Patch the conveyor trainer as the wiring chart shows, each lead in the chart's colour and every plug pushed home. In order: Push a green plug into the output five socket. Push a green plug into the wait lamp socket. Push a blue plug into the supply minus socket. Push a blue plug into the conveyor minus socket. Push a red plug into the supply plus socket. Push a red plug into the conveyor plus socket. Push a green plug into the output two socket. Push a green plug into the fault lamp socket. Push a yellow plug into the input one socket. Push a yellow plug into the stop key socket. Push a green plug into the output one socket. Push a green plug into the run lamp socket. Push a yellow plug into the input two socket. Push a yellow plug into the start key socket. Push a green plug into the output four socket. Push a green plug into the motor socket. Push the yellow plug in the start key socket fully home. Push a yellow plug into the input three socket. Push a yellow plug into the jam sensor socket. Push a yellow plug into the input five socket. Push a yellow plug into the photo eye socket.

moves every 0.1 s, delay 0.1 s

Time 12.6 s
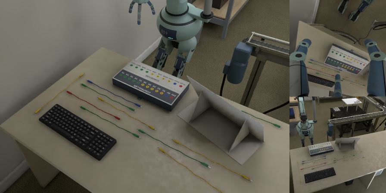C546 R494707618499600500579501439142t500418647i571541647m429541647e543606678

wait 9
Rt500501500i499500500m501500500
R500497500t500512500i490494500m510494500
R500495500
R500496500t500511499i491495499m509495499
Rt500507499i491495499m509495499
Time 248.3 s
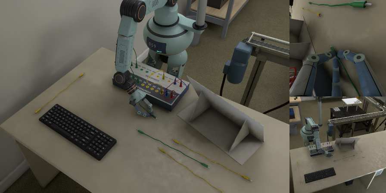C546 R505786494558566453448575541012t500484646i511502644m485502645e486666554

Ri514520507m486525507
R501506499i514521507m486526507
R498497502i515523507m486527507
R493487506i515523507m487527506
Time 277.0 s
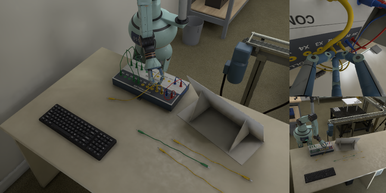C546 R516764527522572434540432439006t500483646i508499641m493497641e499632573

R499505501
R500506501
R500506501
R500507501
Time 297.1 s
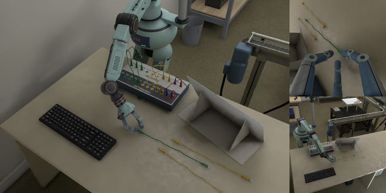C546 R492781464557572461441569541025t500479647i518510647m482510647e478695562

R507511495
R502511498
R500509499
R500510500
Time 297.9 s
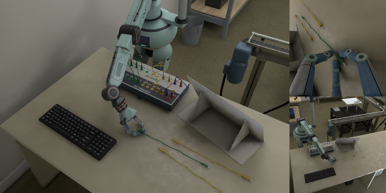C546 R493785463558572461440570540021t500479647i515504644m482503645e480708564

Ri506510505m500511503
Ri506511505m500513503
Ri491500501m512501501
Ri482495491m519496492
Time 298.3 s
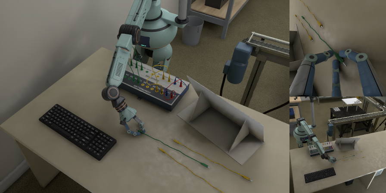C546 R493785463558572461440570540020t500479647i515503644m482503645e480707564

hold
Ri489500494m509502495
Ri491504498m507506499
R502503500i492504498
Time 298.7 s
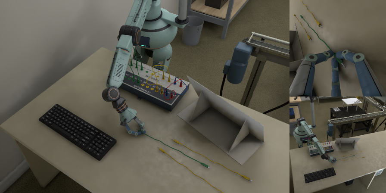C546 R493787463558572461440570540012t500479647i510497641m489497642e480708564

hold
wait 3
R501496500
R501487501
R497476505500501500500
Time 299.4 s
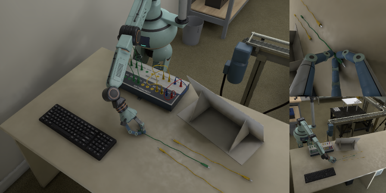C546 R493785463558572462440570540012t500479647i510501642m488501644e480703563

R492471512500502500500i490498495m511499495
R484477525500502500500i488497494m513497494
R478487536500503500500i487497493m514496493
R473492543501503500500i486497493m515496493
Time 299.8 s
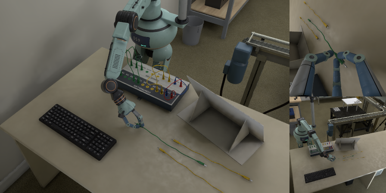C546 R490776469557571460441570541012t500479647i509501642m489502644e476683562

R471496546501503500500m516497493
R470497548501504500500i485497493
R470497549501504500500
R469497550501504500500
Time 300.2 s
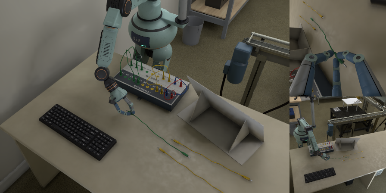C546 R478774488554571456444570544011t500479647i509500643m489501645e467665568

R470499548501504500500
R470502548501504500500
R472506546501503500500
R480516532
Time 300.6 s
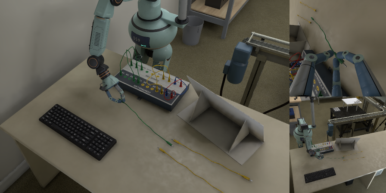C546 R463773512551572452448570549011t500479647i509500643m489501645e455654579

R489526517500501500500
R496527507
R499520502
R500510500
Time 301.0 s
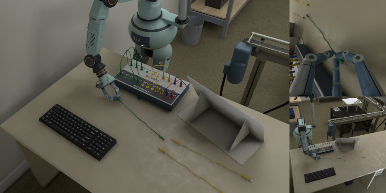C546 R459782519550572452448570549011t500479647i509500643m489501645e451660579

R500503500
hold
hold
Ri489497494m511497494
Ri496499498m504499498
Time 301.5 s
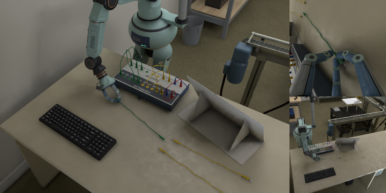C546 R459785519550572452448570550011t500479647i509500643m489501645e451662579

Rt500499500i501501500m499501500
Rt500496500i503503500m498503500
Rt500494500i504503500m496503500
Rt500494500i512510502m489510501
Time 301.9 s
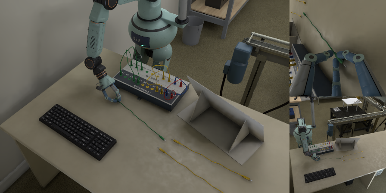C546 R459785519550572452448570550014t500478647i510500643m487502645e451662579

Rt500498500i511510503m490510501
Ri509509503m493508501
Ri504505502m497505501
Ri503505502m497505502
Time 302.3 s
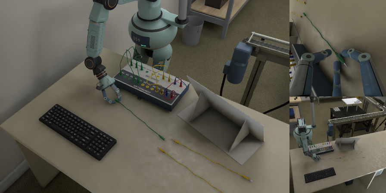C546 R459784519550572452448570550032t500473647i520509645m479509645e451662579

Ri504505502m497506502
Ri504506502m497507502
Ri505507502m496507502
Ri505507502m496508502
Ri505508502
Rm495508503
Ri506508503m495508503
R499502500i506509503m495509503
R499500500
R499494501
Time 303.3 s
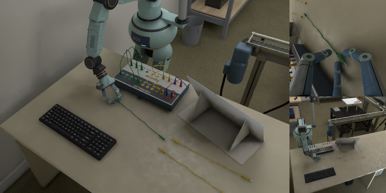C546 R459784519550572452448570549034t500474647i522511646m478511646e451662579

R497487503i506508502m495509502
R494479505i503504501m497504501
R494472506i498496499m502496499
R500470500i496494498m503494498
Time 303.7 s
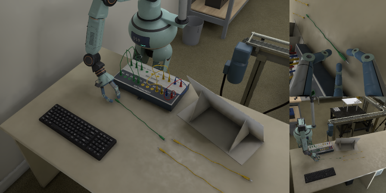C546 R457778520550572452448570550046t500474647i527520648m473520649e451657581

R510472490m503494498
R522475478500501499500m502497499
R531478468500502499500
R536486462499503499500i499499500
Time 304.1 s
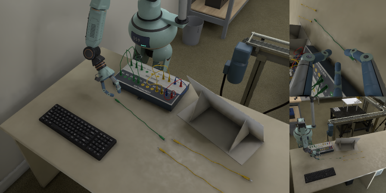C546 R461766516550572451449570550038t500474647i524514647m476514647e456647581

R539494460499504499500
R540500459499504499500
R540502459498504499500
R540504460498504499500
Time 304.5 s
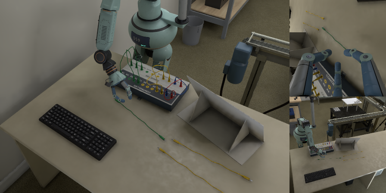C546 R480762497548570448453571552037t500474647i523513647m477514647e471648572

R540504460499505499500
R540504460499505499500
R539504460498504499500
R539508460498504500500
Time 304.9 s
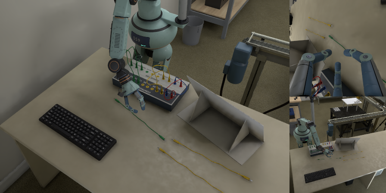C546 R497764479546569444457573554037t500474647i523513647m477514647e483654565

R537512462498504500500
R528518471
R517524482
R507523492499501500500
